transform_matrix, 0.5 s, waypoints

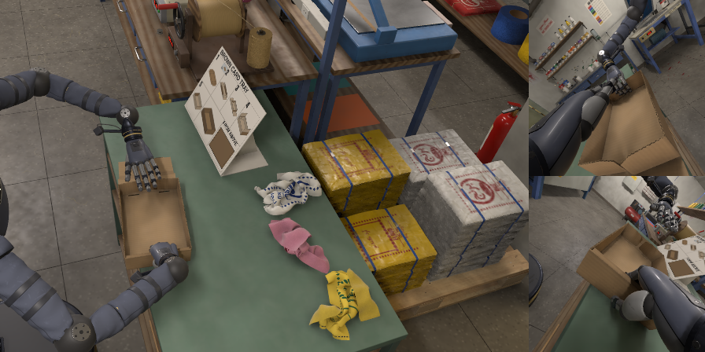R 502 -164 856, -1 20 -98, 0 98 20, 2, tips 17 52 120, 21 70 125, 4 69 124, -13 68 121, -27 71 109. L 509 113 945, 1 -38 -93, -4 93 -38, 28, tips 56 -104 75, 26 -141 100, 4 -154 102, -18 -145 98, -40 -123 85. Base. Camera 313 -1116 2270, 33 62 -72, 93 -36 11
right matrix: -1.000 -0.004 -0.013 0.502 -0.006 0.979 0.202 -0.164 0.012 0.202 -0.979 0.856; gripper: 0.002; thumb: 0.017 0.052 0.120; index: 0.021 0.070 0.125; middle: 0.004 0.069 0.124; ring: -0.013 0.068 0.121; little: -0.027 0.071 0.109
left matrix: -0.999 -0.037 0.012 0.509 -0.039 0.925 -0.378 0.113 0.003 -0.378 -0.926 0.945; gripper: 0.028; thumb: 0.056 -0.104 0.075; index: 0.026 -0.141 0.100; middle: 0.004 -0.154 0.102; ring: -0.018 -0.145 0.098; little: -0.040 -0.123 0.085
base: 0.000 0.000 0.000

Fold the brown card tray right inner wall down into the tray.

right matrix: -1.000 -0.004 -0.012 0.500 -0.006 0.979 0.206 -0.165 0.011 0.206 -0.979 0.857; gripper: 0.000; thumb: 0.016 0.073 0.107; index: 0.021 0.049 0.118; middle: 0.004 0.061 0.120; ring: -0.012 0.065 0.120; little: -0.027 0.070 0.109
left matrix: -0.999 -0.038 0.012 0.509 -0.039 0.925 -0.378 0.113 0.003 -0.378 -0.926 0.944; gripper: 0.030; thumb: 0.059 -0.102 0.075; index: 0.027 -0.143 0.098; middle: 0.004 -0.155 0.100
